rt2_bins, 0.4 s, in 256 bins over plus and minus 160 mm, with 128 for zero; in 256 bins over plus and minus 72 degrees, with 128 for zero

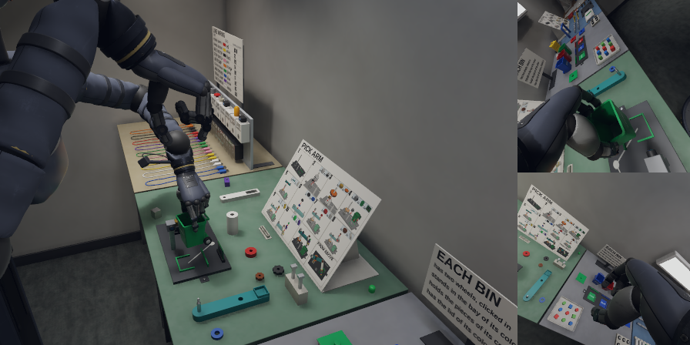R 420 -301 557, 0 0 -100, 98 19 0, 23, tips 14 21 124, 15 74 125, 6 43 74, -10 40 66, -21 39 59. L 413 61 150, 0 1 -100, -33 94 1, 39, tips 14 -10 124, 15 -82 125, 6 -45 63, -10 -43 56, -22 -41 51. Base. Camera 426 -872 788, 17 87 -47, 98 -18 1

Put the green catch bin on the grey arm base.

0 128 128 128 128 128 128 193 128 128 128 128 128 128 128 128 128 128 128 128 128 128 128 117 118 94 128 128 116 193 128 128 128 128 128 128 128 128 128 128 128 128 128 127 127 128 128 128
